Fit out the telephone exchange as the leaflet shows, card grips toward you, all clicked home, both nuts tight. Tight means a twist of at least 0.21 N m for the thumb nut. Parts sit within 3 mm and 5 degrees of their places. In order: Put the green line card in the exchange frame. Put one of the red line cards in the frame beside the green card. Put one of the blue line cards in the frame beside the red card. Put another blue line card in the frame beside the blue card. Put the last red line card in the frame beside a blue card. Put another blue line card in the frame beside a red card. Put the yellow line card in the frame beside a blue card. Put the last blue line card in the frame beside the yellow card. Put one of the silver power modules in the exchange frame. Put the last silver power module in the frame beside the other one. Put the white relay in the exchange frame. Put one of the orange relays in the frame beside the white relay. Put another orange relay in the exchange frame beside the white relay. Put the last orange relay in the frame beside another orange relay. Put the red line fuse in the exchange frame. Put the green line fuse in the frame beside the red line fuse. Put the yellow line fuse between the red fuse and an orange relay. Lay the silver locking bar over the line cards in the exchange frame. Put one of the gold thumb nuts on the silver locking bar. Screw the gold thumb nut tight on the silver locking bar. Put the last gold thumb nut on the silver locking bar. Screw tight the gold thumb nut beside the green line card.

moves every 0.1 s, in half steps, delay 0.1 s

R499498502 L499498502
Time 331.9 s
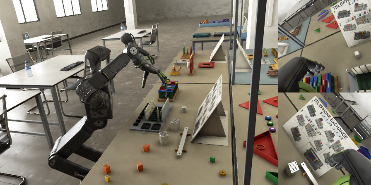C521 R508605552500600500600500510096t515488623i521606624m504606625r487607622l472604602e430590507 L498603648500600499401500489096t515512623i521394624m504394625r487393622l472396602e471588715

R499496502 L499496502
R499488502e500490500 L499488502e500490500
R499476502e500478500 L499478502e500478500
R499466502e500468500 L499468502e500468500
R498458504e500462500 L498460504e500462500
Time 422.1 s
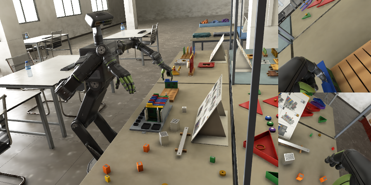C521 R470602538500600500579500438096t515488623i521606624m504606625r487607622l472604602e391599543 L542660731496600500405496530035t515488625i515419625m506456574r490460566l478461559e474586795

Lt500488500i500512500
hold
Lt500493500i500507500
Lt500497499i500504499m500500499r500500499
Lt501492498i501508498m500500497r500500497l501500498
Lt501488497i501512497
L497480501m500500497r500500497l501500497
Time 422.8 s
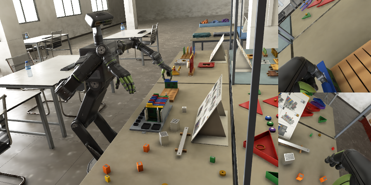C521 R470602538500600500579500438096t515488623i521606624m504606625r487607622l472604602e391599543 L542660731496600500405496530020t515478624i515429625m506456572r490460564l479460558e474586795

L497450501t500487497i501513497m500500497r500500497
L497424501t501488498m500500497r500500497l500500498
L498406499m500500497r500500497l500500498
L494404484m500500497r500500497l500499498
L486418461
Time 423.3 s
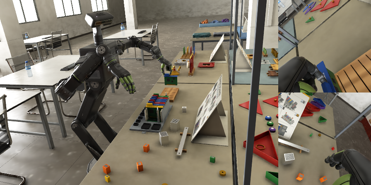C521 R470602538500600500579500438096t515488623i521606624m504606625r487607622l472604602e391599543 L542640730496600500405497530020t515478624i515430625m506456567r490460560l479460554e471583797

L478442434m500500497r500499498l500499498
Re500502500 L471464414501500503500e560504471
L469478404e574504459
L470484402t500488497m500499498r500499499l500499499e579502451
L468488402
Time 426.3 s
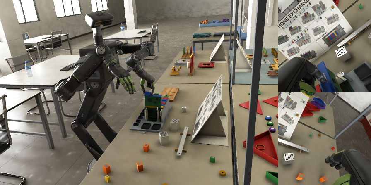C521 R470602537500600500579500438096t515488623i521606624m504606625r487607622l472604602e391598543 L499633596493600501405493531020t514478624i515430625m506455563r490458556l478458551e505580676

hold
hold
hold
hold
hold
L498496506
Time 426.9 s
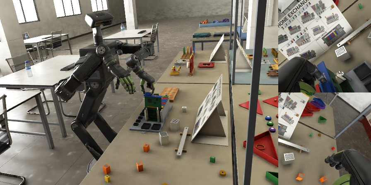C521 R470602537500600500579500438096t515488623i521606624m504606625r487607622l472604602e391599543 L499633596493600501405493531020t514478624i515430625m506455563r490458556l478458551e505580676

hold
hold
hold
L498500504499498502500
L498502504
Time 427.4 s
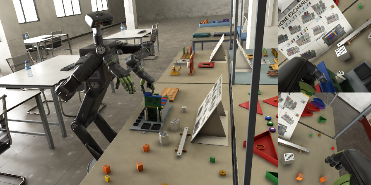C521 R470602537500600500579500438096t515488623i521606624m504606625r487607622l472604602e391599543 L499633596493600500405493530020t514478624i515430625m506455563r490458556l478458551e506580677

L499510502
L499516502
L499516502
L498512504
L498506504
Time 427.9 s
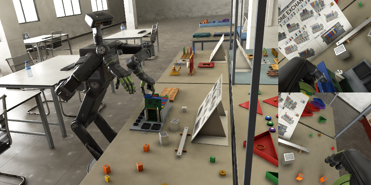C521 R470602537500600500579500438096t515488623i521606624m504606625r487607622l472604602e391599543 L499637596492600500405492530020t514478624i515430625m506455563r490458556l478458551e506583676

hold
hold
L502498501499500502500
L504500500
L502506501500500500500
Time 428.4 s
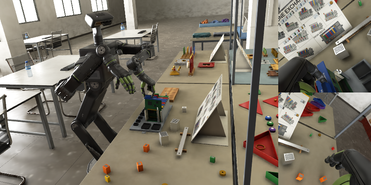C521 R470602537500600500579500438096t515488623i521606624m504606625r487607622l472604602e391599543 L500638596491600500405492530020t514478624i515430625m506455563r490458556l478458551e506583677

L498510504501500498500
hold
L498500504
hold
hold
L497510503498500495500e495518496
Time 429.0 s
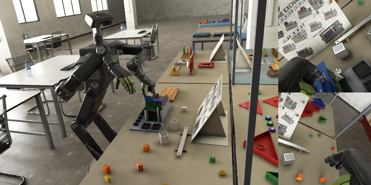C521 R470602537500600500579500438096t515488623i521606624m504606625r487607622l472604602e391599543 L500640596492600501405492530020t514478624i515430625m506455563r490458556l478458551e505584676

L492522503497500492500e493534495
L491536505499500493500e492542494
L493546506499500493500e491550496
L495546502e489556500
L497544501499500497500e487556501
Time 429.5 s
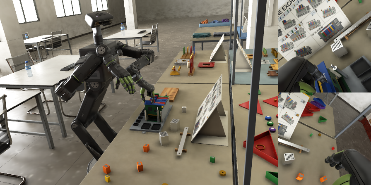C521 R470602537500600500579500438096t515488623i521606624m504606625r487607622l472604602e391599543 L499650596498600499405498530020t514479624i515431625m506455563r490458556l478458551e504596676

L501540503e487550501
L503538503500500500500e489534500
L503538503i502509498r500499499e490532502
L503528503e491526501
L503518503e494516500
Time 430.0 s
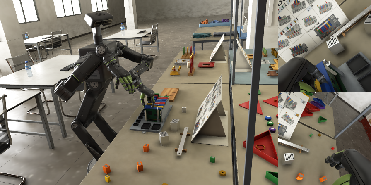C521 R470602538500600500579500438096t515488623i521606624m504606625r487607622l472604602e391599543 L499657596498600498405499530021t514480624i515433624m506455563r490458556l478458551e502605677

hold
hold
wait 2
Ri501500500r500492501l500499501
Ri502500500m501500500r500462496l502480507
Ri502500500m502500500r502438471l505448498
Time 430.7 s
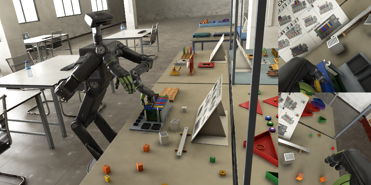C521 R470602538500600500579500438096t515488623i522605624m504606625r487591623l472598605e391599543 L499657596499600498405499530021t514481624i515433624m506455563r490457556l478458551e502605677

Rr502449450l507439471
Rr503477453l505462452
Rl502489465
Rl500501484
Rr500500498
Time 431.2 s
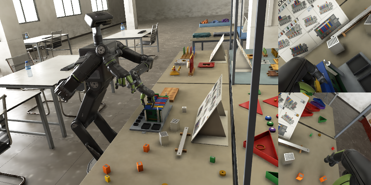C521 R470602538500600500579500438096t515488623i523606624m506606625r490540567l479539562e391599543 L499657596499600498405499530021t514481624i515433624m506455563r490457556l478458551e501605677

Rr500500499 L501512503503500503500t501492499i501505499
Rr500500499l500500499 L501506503t501500500i500501500
L501500503t500502500i500498500
L500496504t500504500i500496501
L500488504t500507500i500489501m500501503r500501502l500501501
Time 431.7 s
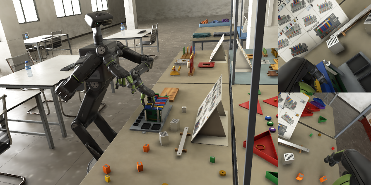C521 R470602537500600500579500438096t515488623i523606624m506606625r490540566l478539560e391599543 L499657596497600500405498530027t514484624i515430624m506455563r490457556l478458551e502605677

L498476506t501506500i500486501m500501507r500502506l501502505
L499462513t501502500i500491500m500502507r500501505l500501503
L503448523i500497500m500500506l501502503
L511446546500496500500m500500505r500500502l501502503e529472530
L519458578500494500500i500500501r500500502e545460554
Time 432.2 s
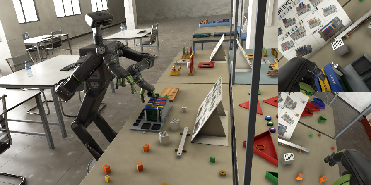C521 R470602537500600500579500438096t515488623i523606624m506606625r490540566l478539560e391599543 L500647601497600499404498529035t515488624i515419625m506457572r490459562l479461556e506600681

L524468597500494500500r500500502l500500502e548464570
L525470600500494500500r500500502e542478576
L523470599500494500500r500500502l500500501e535484578
L524470597502494501500r500500502l500500501e532464579
L524470597502494501500e528458583
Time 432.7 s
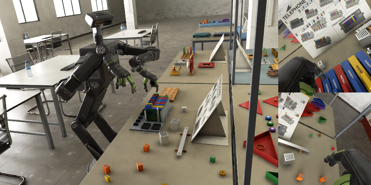C521 R470602537500600500579500438096t515488623i523606624m506606625r490540566l478539560e391599543 L507638627498600498403498524035t515488624i515419626m506457574r490459565l478462559e517592703

L524470597502494501500e522456587
L525472600502494501500e516450591
L525472600500494500500e506460598
L523472599500492500500
L524470597
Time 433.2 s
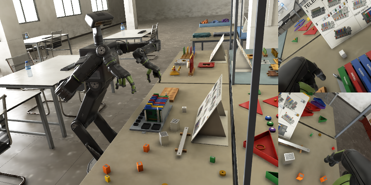C521 R470602537500600500579500438096t515488623i523606624m506606625r490540566l478539560e391599543 L515630656498600498401499517035t515488624i515419626m506457574r490459566l478461559e520582729

L526474598502494501500
L526470598501492498500
L523470599503494499500
L523470599502494501500e456484605
L524470597500494500500e445482605
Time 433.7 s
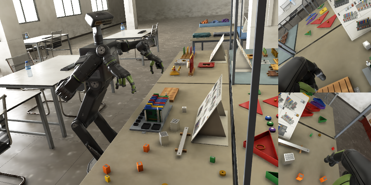C521 R470602537500600500579500438096t515488623i523606624m506606625r490540566l478539560e391599543 L522622683499600499401499511035t515488624i515419626m506457574r490459566l478461559e512579759

L524470597500494500500
L524472597500494500500
L524470597500494500500
L524470597501494498500
L524472597501494498500
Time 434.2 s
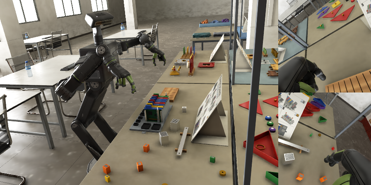C521 R470602537500600500579500438096t515488623i523606624m506606625r490540566l478539560e391599543 L529615709500600498400500506035t515488624i515419626m506457574r490459566l478461559e492578784

L524472597500492500500
L524470597500492500500
L525470595501494498500
L525470595501494498500
L523470594500494500500
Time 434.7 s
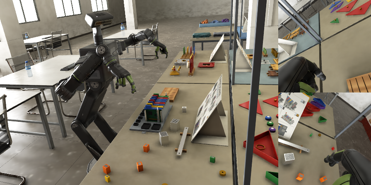C521 R470602538500600500579500438096t515488623i523606624m506606625r490540566l478539560e391599543 L535608733500600498400500500035t515488624i515419626m506457574r490459566l478461559e471580797

L522472592500494500500
L520476580501494498500
L516480561
L510486537500498500500
L505494515
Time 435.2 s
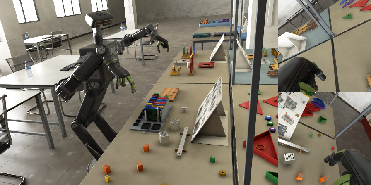C521 R470602538500600500579500438096t515488623i523606624m506606625r490540566l478539560e391599543 L540602751500600498400500496035t515488624i515419626m506457574r490459566l478461559e462581800

hold
hold
hold
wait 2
L499500497
hold
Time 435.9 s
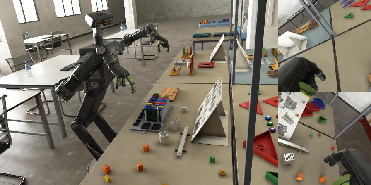C521 R470602538500600500579500438096t515488623i523606624m506606625r490540566l478539560e391599543 L540602752500600498400500496035t515488624i515419626m506457574r490459566l478461559e462581800

hold
L498498499
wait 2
R505502504503498499500
R512506512508498497500
R519510521516498494500
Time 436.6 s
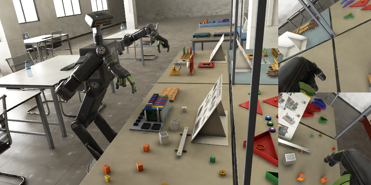C521 R472602539501600503579501439096t515488623i523606624m506606625r490540566l478539560e391599543 L540602751500600498400500496035t515488624i515419626m506457574r490459566l478461559e462581800

R526516531521496491500e502502501
R535520541528496490500
R540522549536498487500e506500500
R546520561545500486500e504506500
R548518570554502486500e511506500
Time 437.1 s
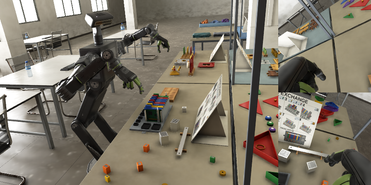C521 R482608552510594532581511443096t515488623i523606624m506606625r490540566l478539560e392599543 L540602751500600498400500496035t515488624i515419626m506457574r490459566l478461559e462581800

R552512576563506485500e513512501
R553504581573510487500e513514501
R554492582583516489500e513514501
R558480579594522494500e514516502
R560468569602526500500e519516501
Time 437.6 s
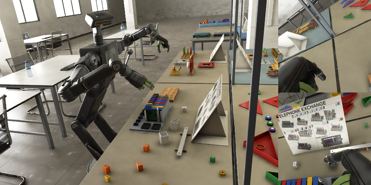C521 R499605578527541587576547455096t515488623i523606624m506606625r490540566l478539560e395602543 L540602751500600498400500496035t515488624i515419626m506457574r490459566l478461559e462581800

R564460555611530506500e519516501
R568458535617536515500e521518502
R571460513622538524500e527516503
R575470488628540530500e527516503
R578492465631542538500e529516504
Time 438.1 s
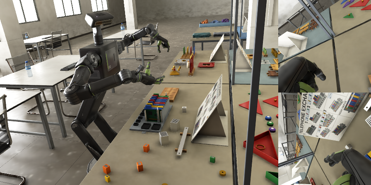C521 R518593583555459573556583504096t515488623i523606624m506606625r490540566l478539560e402607544 L540602751500600498400500496035t515488624i515419626m506457574r490459566l478461559e462581800

R578522448633544545500e531514504
R577552437635546551500e533510503
R567582433633548554500e536508502
R556606435631550555500
R540616441625550553500
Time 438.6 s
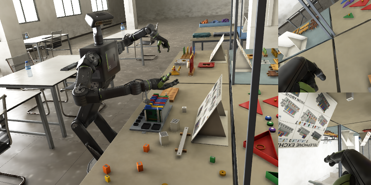C521 R539610563590464476540549577096t515488623i523606624m506606625r490540566l478539560e412610545 L540602751500600498400500496035t515488624i515419626m506457574r490459566l478461559e462581800

R526612454619552548500
R514600467612554543500
R506584481603552539500e540486502
R501566492593552533500e541478500
R496548498584554527500e541476500
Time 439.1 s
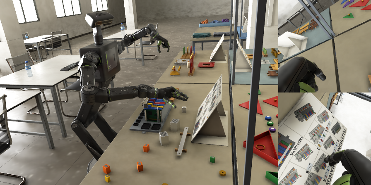C521 R543639553565546439572489568096t515488623i523606624m506606625r490540566l478539560e423608545 L540602751500600498400500496035t515488624i515419626m506457574r490459566l478461559e462580800

R493538506579552523500e539478501
R493524512572552520500e536478502
R490516513564550518500e533478503
R489510515557548515500e532474502
R489506515548548514500e529476504
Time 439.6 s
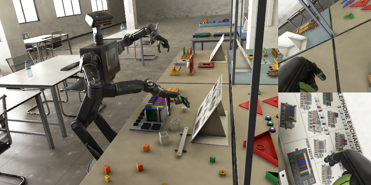C521 R540648557527589463596477513096t515488623i523606624m506606625r490540566l478539560e432601546 L540602751500600498400500496035t515488624i515419626m506457574r490459566l478461559e462581800

R487502514542546513500e526478505
R487498514538542512500e523476503
R486496512532538511500e521474502
R487494510526534511500e518480503
R488492508520528509500e512486503
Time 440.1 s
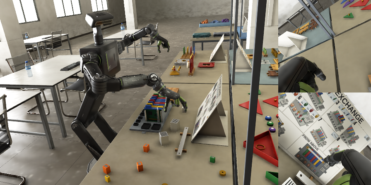C521 R536649561506599489595491469096t515488623i523606624m506606625r490540566l478539560e438595547 L540602751500600498400500496035t515488624i515419626m506457574r490459566l478461559e462581800

R489496506517524507500e512488503
R491496505513520505500e510486502
R492496503509514504500e510488502
R495496502506508502500
hold
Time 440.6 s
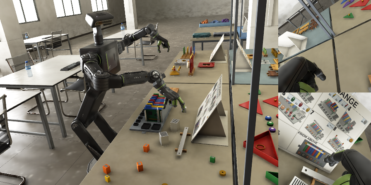C521 R534648563500600500588500453096t515488623i523606624m506606625r490540566l478539560e440592547 L540602751500600498400500496035t515488624i515419626m506457574r490459566l478461559e462581800

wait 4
R497498497
hold
hold
hold
R500516504t500508501i500489501m500492500
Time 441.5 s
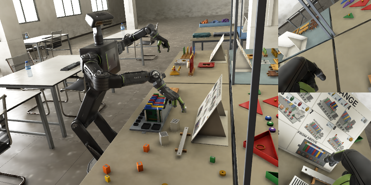C521 R534648563500600500588500453096t515488623i523606624m506606625r490540566l478539560e440592547 L540602751500600498400500496035t515488624i515419626m506457574r490459566l478461559e462581800

R502538512t500512501i500485501m500488500
R506560518t500514501i501487500m500488500
R507572518t500512500i501489500m500488500
R505572515t500512500i500495500m500488500
R501564509t500506500i500495500m500495500
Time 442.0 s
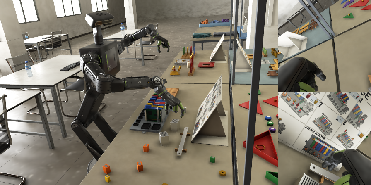C521 R536664567500600500588500453064t515507624i524586625m506587625r490540566l478539560e443600550 L540602751500600498400500496035t515488624i515419626m506457574r490459566l478461559e462581800

R498552504t500505500i500496500m500495500
R498538499t500506500i500496500r500500499l501500499e508512508
R498520499t500502500i500498500r499500500
Rt500508499i499495499m500495499r500500499l500500499
Rt500498500i500501500m500499500r500500501l500500501
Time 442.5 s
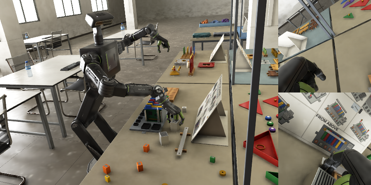C521 R536674567500600500589500453053t515513624i524581625m506582625r490540566l479539559e445603552 L540602751500600498400500496035t515488624i515419626m506457574r490459566l478461559e462581800

Ri500502500l500500501
Rt500505500i500494500m500495500
Rt500512500i500488500m500488500
Rt500512500i500488500m500488500l500500499
Rt500499500i500499500m500499500r500500499
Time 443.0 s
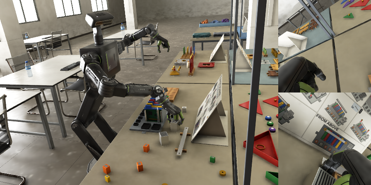C521 R536673567500600500588500453039t515520625i524574625m506574626r490540567l479539560e445603552 L540602751500600498400500496035t515488624i515419626m506457574r490459566l478461559e462581800

Rt501510498i499498499m500498498r500500498l500500498
Rt502522495i499493498m500493497r500500497l501500497
Rt502528492i499488497m500489496r500500497
R498496499t502526492i499487497m500488496r500500497l501501497
R496490498t502527492i499484497m500485496r500500497
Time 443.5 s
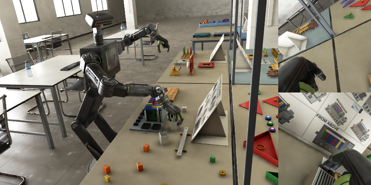C521 R536674567500600500588500453036t515522624i524574625m506574625r490540563l479539557e445603552 L540602751500600498400500496035t515488624i515419626m506457574r490459566l478461559e462581800

R487466501501500498500r500500497l500500498
R472442504502496496500r500500497l500500498
R439444505504490491500t502528491l500500498
R407460509506486485500m499486495r500501497l500501498
R392472509506484485500
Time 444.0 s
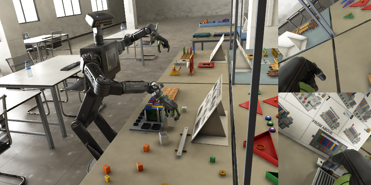C521 R524663569507600502591495459036t515522624i524573625m507573625r490540558l479540553e430599545 L540602752500600498400500496035t515488624i515419626m506457574r490459566l478461559e462581800

R397478508508482486500
R422496506507486490500t503528491r499501499l500501499
R450512505505492493500
R477510503
R491502501r500501499
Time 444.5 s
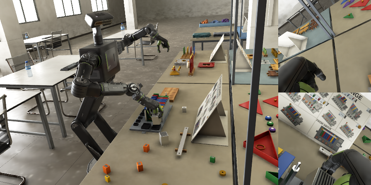C521 R506662570515599508594488468036t515522624i524573625m506573625r490542557l478542551e410596541 L540602751500600498400500496035t515488624i515419626m506457574r490459566l478461559e462581800

R498498499
hold
hold
R498508499501500498500e506496500
R501518498e504500500
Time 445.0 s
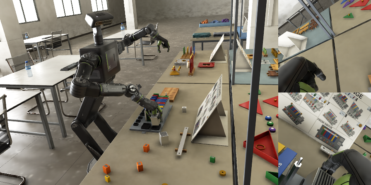C521 R506663570515599508594488468036t515522624i524573625m506573625r490542556l478542551e411595541 L540602751500600498400500496035t515488624i515419626m506457574r490459566l478461559e462581800

R501518498
R497514501
R490506498
R487500495
R494500498495500507500t504528491r500501500
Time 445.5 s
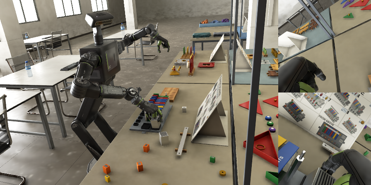C521 R505667570515598508594488468036t515522624i524573625m506573625r490542556l478542551e410596541 L540602751500600498400500496035t515488624i515419626m506457574r490459566l478461559e462581800

R505502504491500516500
R512502507490500519500
R513506505490500518500
R509510504493500510500
R504516502
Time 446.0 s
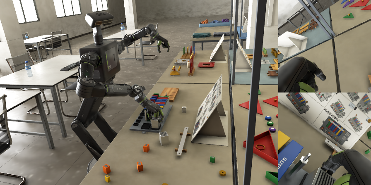C521 R507668571502600501595499468036t516521624i524572625m506572625r490543556l478542551e419598542 L540602752500600498400500496035t515488624i515419626m506457574r490459566l478461559e462581800

R500522500
R499526497
R499524497
Rt502530492i498488497
hold
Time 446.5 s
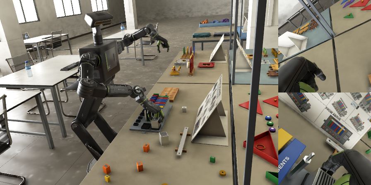C521 R507670571502600500595498468036t515520624i523571625m506571624r490543556l478542551e420599542 L539602752500600498400500496035t515488624i515419626m506457574r490459566l478461559e462581800

hold
R499512497t501516497i500494499m500494499
R499504497t501500500i501500500m500500501
R499502497t500498500i500502500m500502500
R498496499t500497500i500504500m500504500
R497484501t500494500i500509500m500509500r500499502l500499501
R496466498t500494500r500500504l500500503
